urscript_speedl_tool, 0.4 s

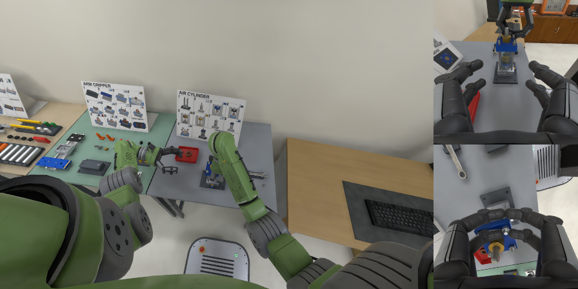R 18 695 325, 0 100 0, -39 0 -92, 0, tips 18 -7 131, 18 6 131, -18 12 130, -18 -12 130. L -192 683 387, 96 26 -14, -14 0 -99, 72, tips 18 44 147, 18 -44 147, -18 -43 147, -18 44 146. Base. Camera 843, 0 81 59, 100 0 0

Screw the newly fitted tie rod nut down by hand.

speedl(in_tool([0.000, 0.008, -0.002, 0.00, 0.00, 0.42]), a=5) # right
rq_move(255) # right
set_thumb([0.000, 0.007, -0.003]) # right
set_index([0.000, -0.013, -0.005]) # right
set_middle([0.000, -0.012, -0.005]) # right
set_ring([0.000, 0.012, -0.004]) # right
speedl(in_tool([0.000, 0.000, 0.000, 0.00, 0.00, 0.00]), a=5) # left
rq_move(110) # left
set_thumb([0.000, 0.000, 0.000]) # left
set_index([0.000, 0.000, 0.000]) # left
set_middle([0.000, 0.000, 0.000]) # left
set_ring([0.000, 0.000, 0.000]) # left
set_base([0.000, 0.000, 0.000])
